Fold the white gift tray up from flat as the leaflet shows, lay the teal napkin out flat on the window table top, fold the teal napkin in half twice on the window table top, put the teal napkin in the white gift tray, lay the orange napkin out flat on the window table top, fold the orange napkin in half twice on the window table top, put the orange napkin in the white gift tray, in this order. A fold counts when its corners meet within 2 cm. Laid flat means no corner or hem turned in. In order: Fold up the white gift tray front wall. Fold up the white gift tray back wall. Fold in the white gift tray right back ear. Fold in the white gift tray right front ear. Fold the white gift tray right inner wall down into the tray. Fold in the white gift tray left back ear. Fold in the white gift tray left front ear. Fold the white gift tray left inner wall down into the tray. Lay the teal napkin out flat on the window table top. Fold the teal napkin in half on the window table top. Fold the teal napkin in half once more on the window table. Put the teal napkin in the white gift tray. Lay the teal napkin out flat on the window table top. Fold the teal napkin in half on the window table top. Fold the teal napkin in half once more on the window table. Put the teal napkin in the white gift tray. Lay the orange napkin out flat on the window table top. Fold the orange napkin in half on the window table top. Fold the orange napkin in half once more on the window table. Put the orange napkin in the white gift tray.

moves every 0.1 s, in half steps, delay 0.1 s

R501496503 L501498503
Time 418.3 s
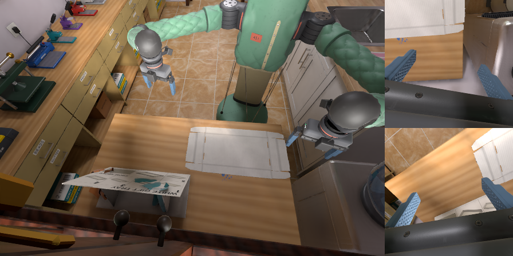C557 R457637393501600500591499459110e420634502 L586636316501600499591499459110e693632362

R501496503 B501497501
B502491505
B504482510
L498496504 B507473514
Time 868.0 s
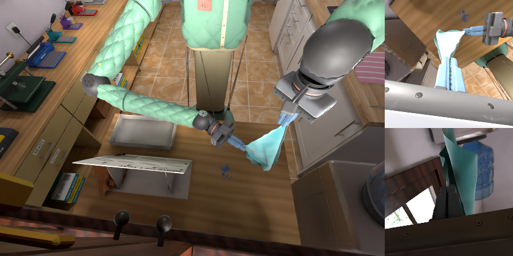C557 R542656328578503438562501579002e383633405 L555599319499600500448500585002e636485398

R501484503505476509500 L533510492496512505500e558564480
R502486501504474510500 L535512493494512504500e560570481
R504486502504474510500 L535512495495514502500e559570483
R502486501507476509500 L534510496497514503500e554570483
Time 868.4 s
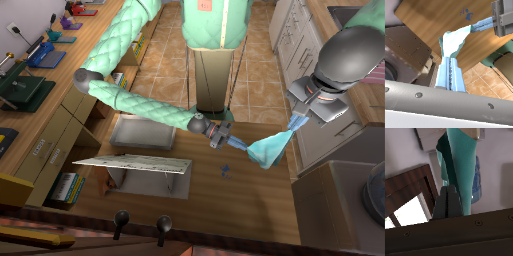C557 R542654328588511453547502588002e380623402 L562601317496600497456501590002e649495398

R499486502507476509500 L531512498497512503500e551572486
R498486504504476510500 L529512497495512502500e548574487
R499488502505478515500 L529510497495514502500e545572490
R500486500506484517500 L532510496497514503500e542570491
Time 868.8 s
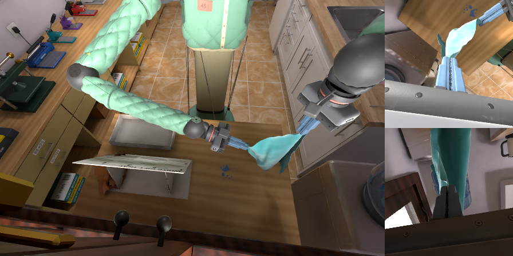C557 R542652328593519469531501595002e379615399 L569605316494600494465503594002e663509398

R500488500504486521500 L534512496497514503500e542572493
R498490499504488523500e524400458 L530510495494512504500e536570495
R496488498505490526500e530392458 L527514496494512504500e530566495
R496488498505490526500 L525518497497512503500
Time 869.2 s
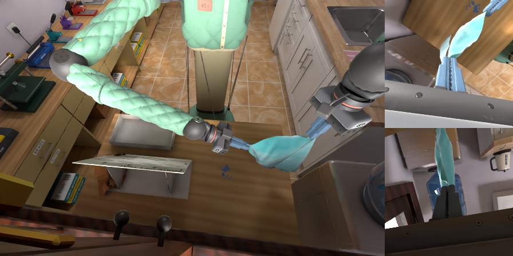C557 R542650327592534479522502598002e382594390 L576608314490599492474505596002e674523400

R494488498504490527500 L520524499497512503500
R494490498505490526500 L515528500495510502500e513544490
R496490498505490526500 L515530500496510500500e513558488
R498490499505488526500 L516530498497510501500
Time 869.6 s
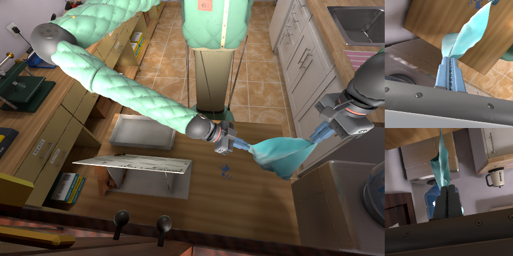C557 R541648326585552487515502599002e389570384 L581614313488599490482507598002e680532402

R497488497505490526500 L516530498497510503500
R497488497503490525500 L516528498497510503500
R497492497501494524500e551454482 L517530500497510503500
R496496494498500525500 L515530500495510502500
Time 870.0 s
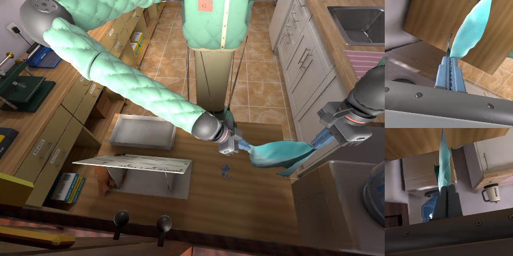C557 R541647325575566494507501600002e399553380 L585621312485598490489509599002e684540403

R496498494496502526500 L515530500495510502500
R496498494495504528500 L517532500497510501500
R497500492496504526500 L517532500497510501500
R497498490494504526500e581442492 L515532500497510503500
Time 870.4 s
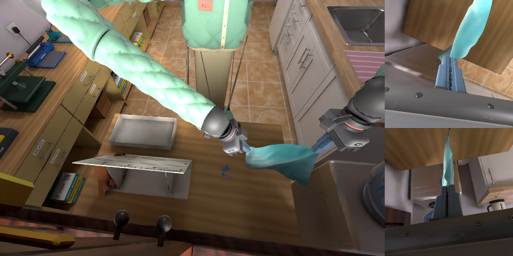C557 R541647323560579491509505600002e413534379 L589628311483598488497511599002e687545405

R494500493494504526500e572458492 L513532499497510503500
R492496493493504527500e569468494 L513530499496510500500e501530492
R493496491495504528500e566478492 L514534502496510500500e506544496
R495496491496506526500e561488492 L516534502497510503500
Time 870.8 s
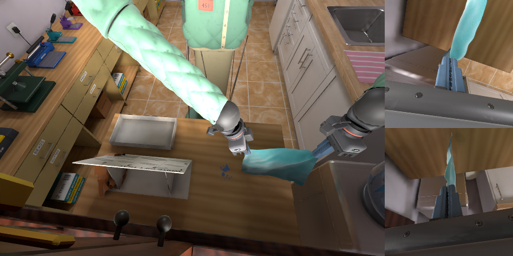C557 R540647320544589486510511599002e428519379 L592636311481597487504514599002e689549406

R497496492495504524500e553496491 L517530500497508503500
R496496494494504521500e541506489 L514522502497508503500
R495496496495504517500e529514486 L511516500497508501500
R494496498497502514500e520520487 L504512500
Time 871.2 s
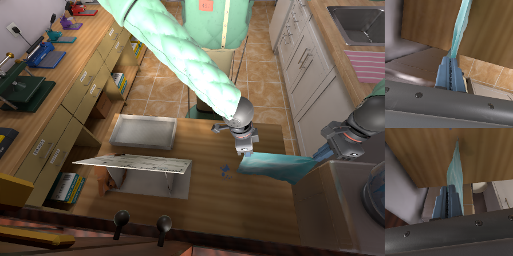C557 R540647318528594482511516598002e439513380 L596643310478597486510516598002e691556408

L499506502
R496498500498500504500 L499500502
R497496501
hold
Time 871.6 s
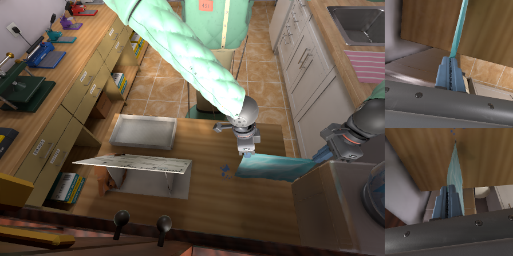C557 R539647318523595481511517598002e442513379 L597645310477596486511516598002e692556408

hold
hold
hold
hold
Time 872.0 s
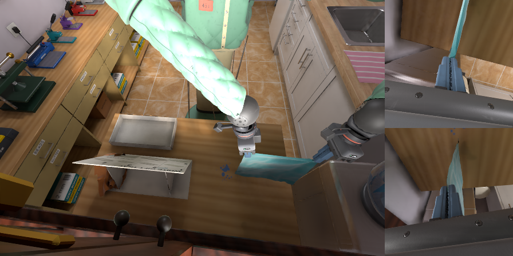C557 R539647318523595481511517598002e442513379 L597645310477596486511516598002e692557408

hold
hold
hold
hold
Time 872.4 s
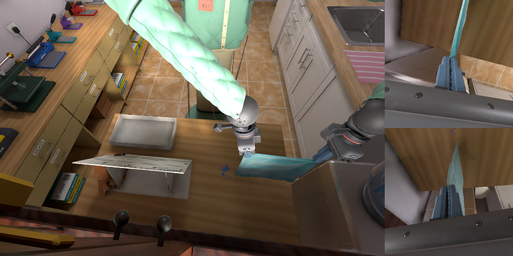C557 R539647318523595481511517598002e442513379 L597645310477596487511516598002e692556408

hold
hold
hold
hold
R499506513498500499500e493532484 L499508513496502500500
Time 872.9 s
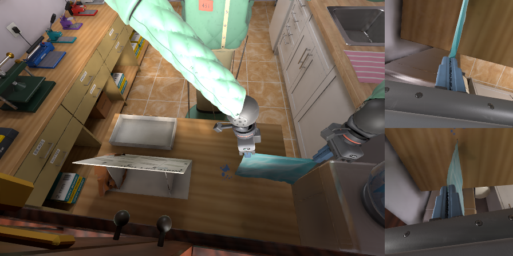C557 R539647318523595481511517598002e442513379 L597645310477596486511516598002e692556408

R499518523496500500500e490540481 L501520524494502500500
R499532534491500501500e491546479 L503530536491500501500
R502540542488500502500e492554477 L504538543491500501500
R504544545488500502500e486564475 L507542546489500500500
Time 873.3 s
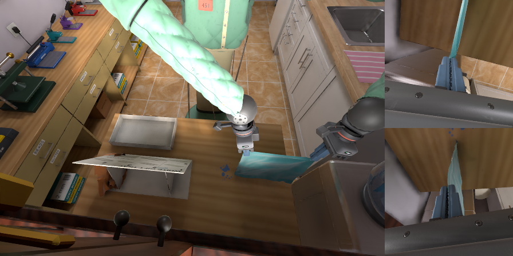C557 R539651321523595478511520597002e440516378 L597649314477596483512520597002e694558411

R504544545488500502500e476578473 L507542546489500500500e518538525
R502540542488500502500e466588473 L505540547489500500500e519546527
R499540545488500502500e461600473 L503540546489498500500
R499538545488500502500e470594477 L501540546487498499500
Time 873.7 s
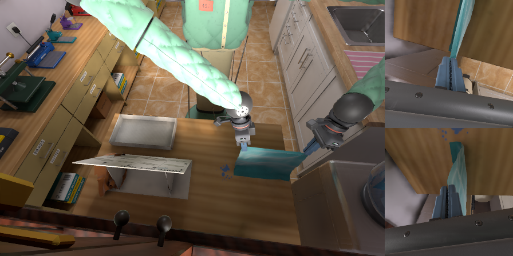C557 R541661330522593470511528595002e434529374 L599658323476594476511528595002e699566419

R501538546488500504500 L502540544487500501500
R503538546488500504500 L505540545487500499500
R505538547488502504500 L507542546487500499500
R503538546488502504500 L505542547487500499500
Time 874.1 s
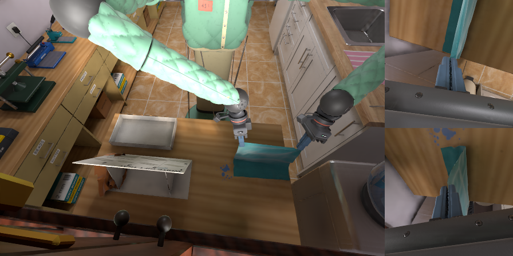C557 R541669339520590462510537593002e430543371 L599668332476591467511536593002e703571426

R503538546488500504500 L504540545487500499500
R501538546488500504500 L504538545487498501500
R499538545488502504500 L505538545487498501500e508532527
R500540543488502504500 L505540547487500499500
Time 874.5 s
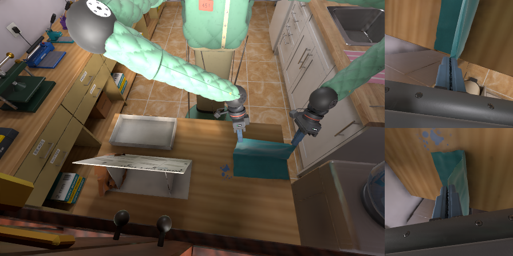C557 R543678349517587454510545589002e433553368 L601677342476588459510545589002e706576433

R502540544488502504500 L506542548487500499500
R504540545488502504500 L505542545487498499500
R502538542488500504500e541548491 L504538543489498500500
R500526532490500503500 L502526531491500501500
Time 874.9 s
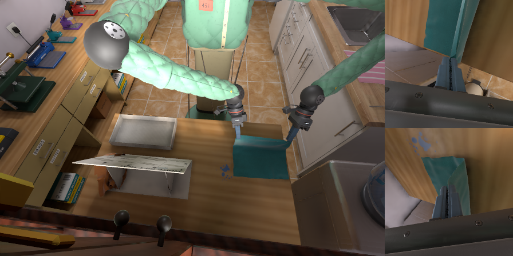C557 R543687358515583446510553584002e438564366 L602686351476583450510553584002e709581439

R498514521 L501516520494500500500
R498508514497502501500 L501510513496500498500
R497504512495502502500 L500506511496498498500
R499506513 L501506513496498500500
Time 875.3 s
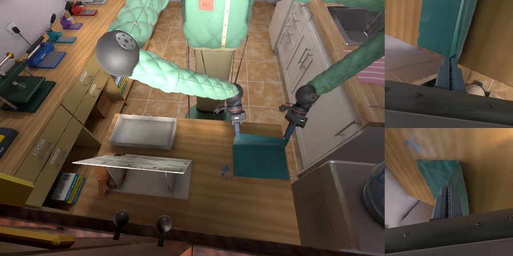C557 R544692363514581443509557582002e442569365 L603691356476581447510557582002e709583441

R501506513495500502500 L501506513496500500500e500514504
R501506513 L499506513496500498500e501520507
R499506513496500500500 L499506513496498498500e501524509
R497504512496502500500 L501506513496498500500e501522513
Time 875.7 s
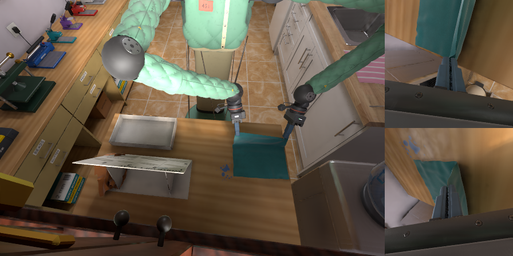C557 R544694365513579440509559580002e445572364 L603693358476579444509559580002e710586443

R497506512e509520499 L500506511496500500500e501522513
R500504511497500503500e503524499 L500504511496500498500e503522514
R498502510495500502500 L502502512496500498500
R499504513e500528500 L502502512496500500500e499520513
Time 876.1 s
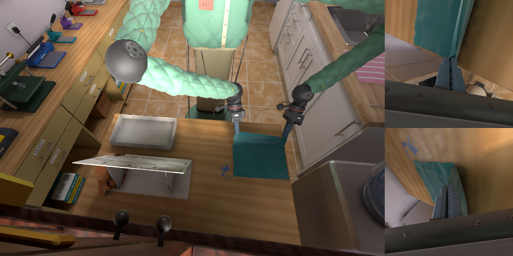C557 R545695367512578438509561579002e446575364 L603695360476578442509561579002e710589447

R500502511497502501500e497528501 L501500509496498500500e500522515
R498504510497502501500 L499504513496498498500e500524515
R498502510496500500500e502524501 L500504511496500498500e500522515
R500504511496500500500 L500506511496500500500e500524515
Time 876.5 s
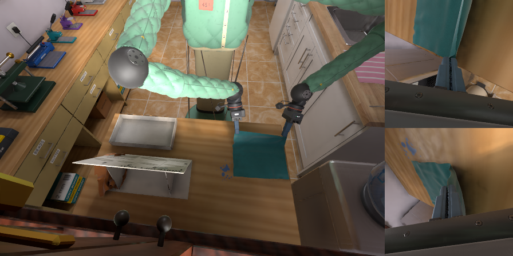C557 R545696369511577436509563577002e446580364 L603695362476577440508563577002e711593451

R498504510495500502500 L500504511496498500500e500522515
R498502510 L502502512494498498500e500520515
R499504513497502501500 L502502512e500522517
R499506513496502500500 L500504511496500500500e501526520
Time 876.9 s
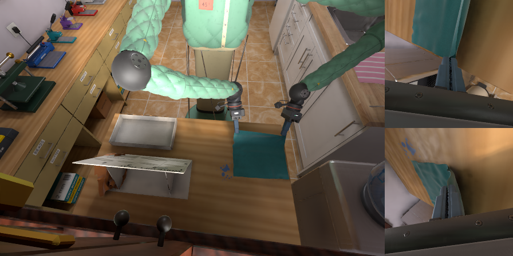C557 R545698370510575434508565575002e447583365 L604697364477575438508565576002e711596455

R499504513 L501506513496500500500e500526522
R499506513495500502500 L501506513494500500500e500526522
R499504513 L502502512e498524521
R499506513495502502500 L502504512496498498500e498526521
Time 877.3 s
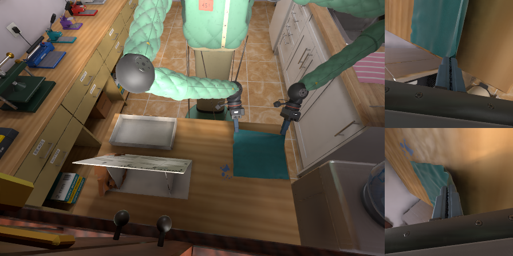C557 R545699373509573432508567573002e449586364 L604699367476573436508567574002e712600460

R497504512 L501506513496498500500e497524523
R497506512496500500500e503524503 L499506513496498500500e497526523
R499506513496500500500e498532504 L501504513494500498500e497524523
R498506516495502502500e498542506 L500506515494500498500e497528529
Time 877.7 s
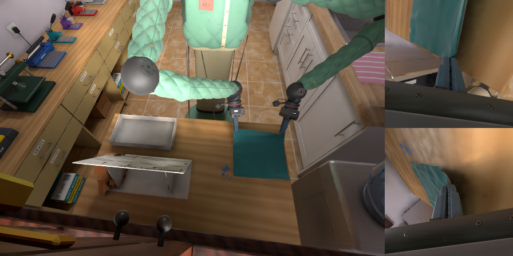C557 R546701375508571430508569572002e451589365 L604700369477571434508569572002e712604465

R499506519492502503500e500546506 L501508518492498499500e495534539
R499510523492502503500 L504510523492496499500e494540547
R498512525492502503500 L505510526492496499500e494542552
R498510525490502503500 L505510526490498498500e491542555
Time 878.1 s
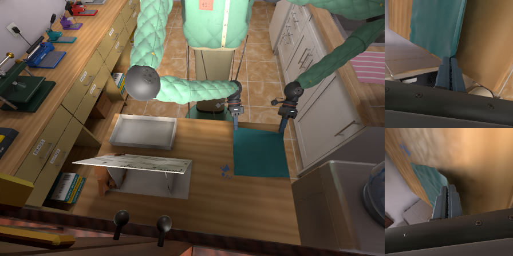C557 R546703378507568427507573568002e451598366 L605703372478568430508572569002e711610473

R501512530488504504500 L503512529487498499500e485550569
R500514537485506505500 L503514536484494498500e479560589
R499516539487506506500 L504514538484494498500e473562593
R500510532489504506515 L502510531488496497515e473554582
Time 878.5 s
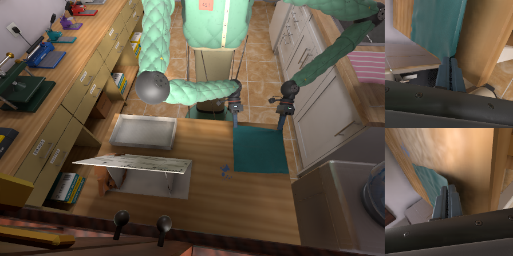C557 R546707384503562422507578562002e458605367 L606706378479562425507578562002e709619488

R497504518492502503511 L501506518492496499512
R495502507
hold
R499498502
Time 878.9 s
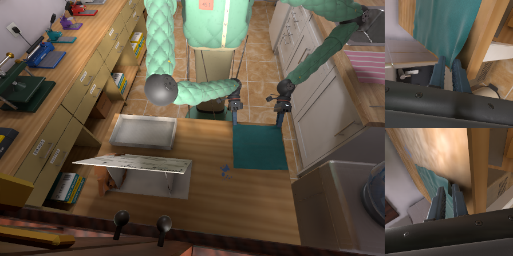C557 R546708389501558418506582557013e463609368 L606708383482558420506582558014e704627501

hold
L498496504
hold
hold
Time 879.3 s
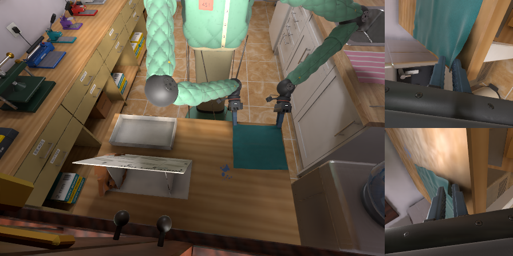C557 R547708389501558418506582558013e463610368 L606708382482558420506582558014e704627501

hold
hold
R498498499
R498498499 L497496501
hold
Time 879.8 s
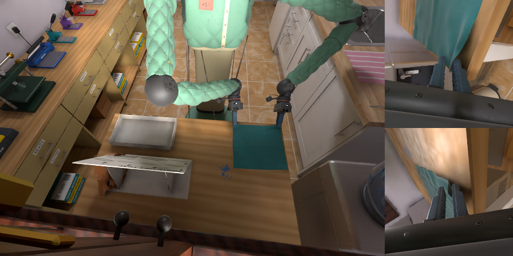C557 R546708389500558418506582558013e463609368 L606708383482558420506582558014e704628501

L497496501
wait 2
R499498508500500500504 L498496510
R500498517500500500503 L501496518500500500505e496502520
R502494527 L501496529e490508541
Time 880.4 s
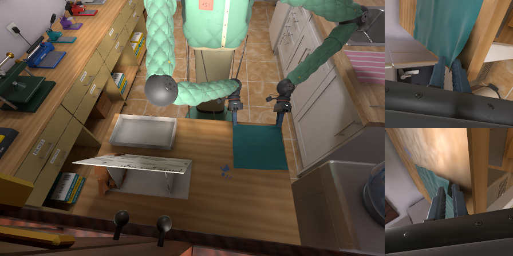C557 R546708389500558418506581558013e463610368 L606708383482558420506582558014e704627501

R504490534 L501494535e486510557
R502482531500502500503 L502484533e484508556
R500478528500502500504 L501476529e485504552
R498480521 L501478520e489502539
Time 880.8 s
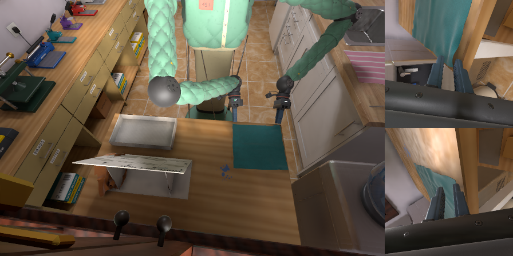C557 R547707395500558418506581558016e465612369 L607706389482558420506582558019e702629513

R499482513 L499482513501500498503e493502523
R498480504504502502500 L498482504505498498500e499498502
R497474497510504502505 L499474497510496496503e508494480
R497462492518506503500 L497460490516496493500e517488457
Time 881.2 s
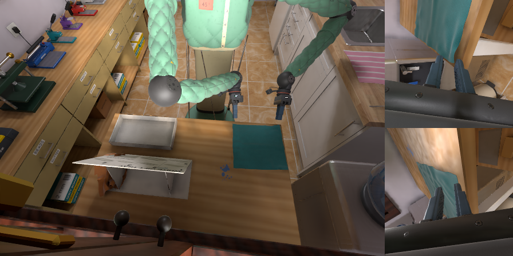C557 R547703397499559419506581559020e465611369 L607702392482559421506580559022e700629519

R497456492522506505503 L497454492521494491503e523486443
R496452490524508503500 L497450490523494490500e522486435
R494450487524508503500 L498452484525494491500e518492430
R493458475525504502500 L494460472525496493500e512500416
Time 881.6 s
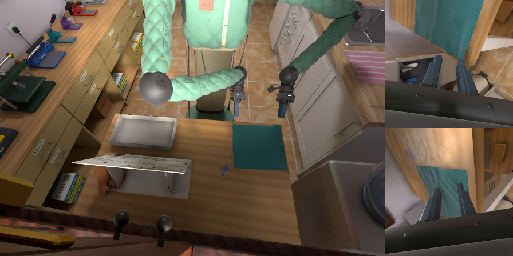C557 R547694395494570429507571570028e458605367 L607694389489571430508571570028e703627510

R493468463527502498503 L491466459526498495503e501522418
R492472456525500497500 L491470453526500495500e485548429
R491474458523500496500 L490472455525500497500e473568439
R494472457526500495500 L490470455525500497500e460582439
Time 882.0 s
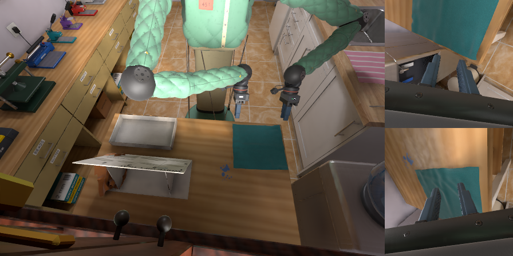C557 R546687388492583444509556582031e445597366 L606687381494583444509556582031e703632495

R496470457526500495503 L490472455525500497503e451588435
R496468457527500498500 L490472455527500498500e457568416
R494470457527500498500 L490472455527500498500
R496470457523500496500 L495470455525500497500
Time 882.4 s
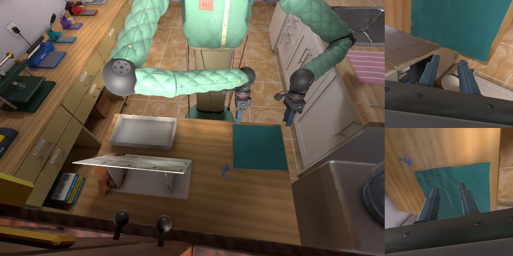C557 R545681378494592461510539591034e434591367 L604681371495592461510539591034e695648481

R498474462521500496500 L495472459523500496500
R499478471519500497500 L496476468519500497500
R497482481514500497505 L494482478512500498505
R497488490507500499500 L496488490507500499500
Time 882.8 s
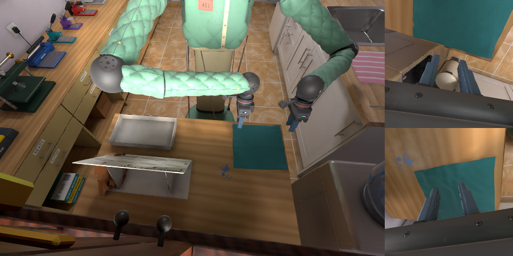C557 R545676370497597477511523597034e427588369 L603676361497597477511523597034e690651462

R498494499
L499496502
R498498504500500500505
R497498503500500500505
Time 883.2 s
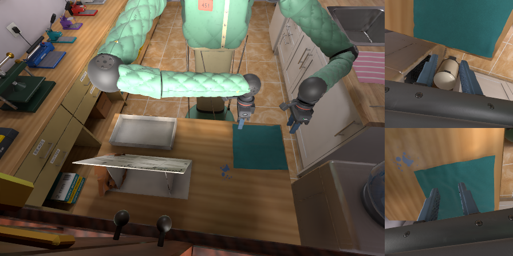C557 R544675368497598480511520597034e425587369 L602675360498598481511520597039e689652459

R497498501500500500497 L497498501500500500503
hold
L499496502498500499495
hold
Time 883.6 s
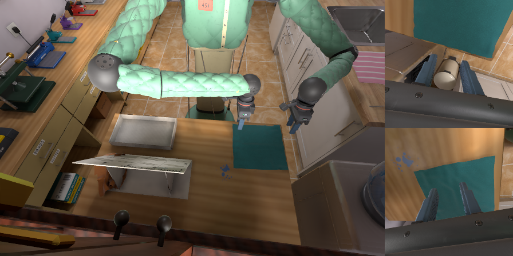C557 R544675368497598480511520597036e425588369 L602675360498598481511520597042e689652458

L498496504500500500500
hold
hold
R498504488503500499500 L497508501503500499509
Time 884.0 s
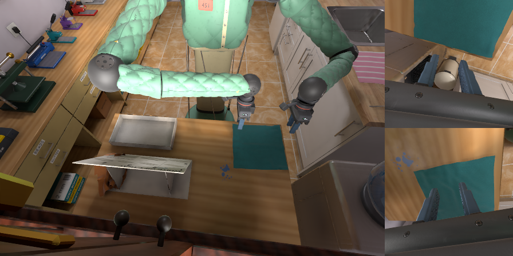C557 R544675368497598480511520597036e425588369 L602675360498598480511520597036e689652459

R500512474507500499500 L496520500506500500526
R499520459509500499500 L494532500509500499500
R501526451512500498500e506518500 L494542500512500498540
R502528447514500497500 L494546500512500498521
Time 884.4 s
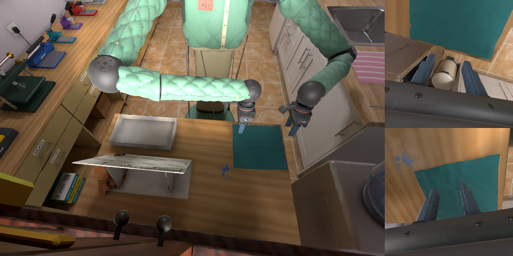C557 R544678363497599484511516598036e425590369 L602680359498599484511516598060e687654458

R502528447514500497500 L494548500513500499520
R505526446513500499500 L494546498513500499500
R505526446513500499500 L494544498512500498512
R505530446510500497500 L494546500512500498500
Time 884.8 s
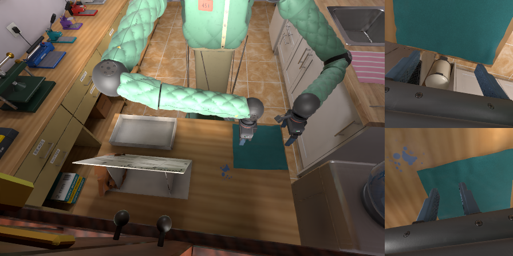C557 R545685351499600495511505599036e426594369 L601690358499600494511506599098e683658456

R503534450505500498500e527528498 L494548500510500497500
R504538458 L496550500e483514493
R504536463 L497548501
R503528471 L499540502
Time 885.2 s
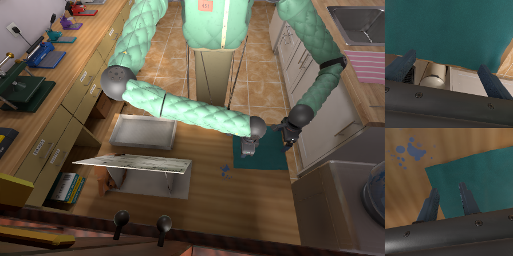C557 R547693339499600501511499599036e430599369 L600702358500600501511499599110e680662455

R501518481 L498530504
R499508491 L498514504500500500500
R499500497
hold
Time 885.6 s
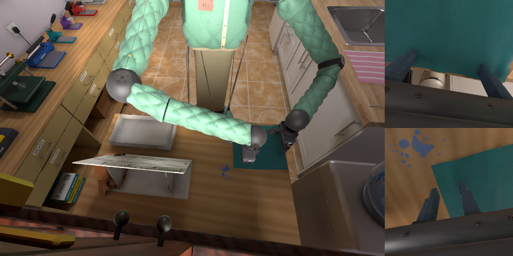C557 R547698334499600501511499599036e433602369 L600709358500600501511499599110e679663456

hold
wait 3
R500496504
hold
hold
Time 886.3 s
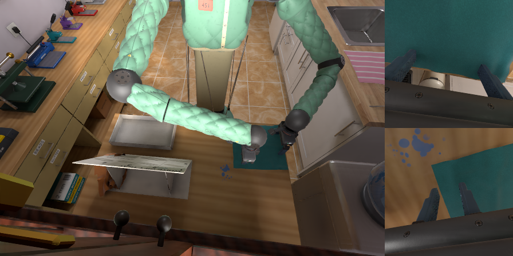C557 R548697334500600500511500599036e433602369 L600709358500600501511499599110e679663456

hold
L499504502
L500512504
L500514504
L498510504
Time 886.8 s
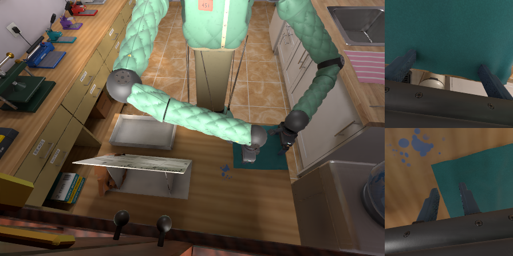C557 R548697334500600500511500599036e433602369 L600711358500600501511499599110e679664457

hold
hold
L503500503
L506500500
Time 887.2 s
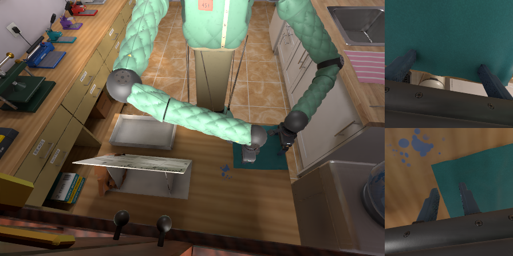C557 R548697334500600500511500599036e433602369 L600711358500600501511499599110e678664457

L511500500
L515500500
L517500500
L519502501
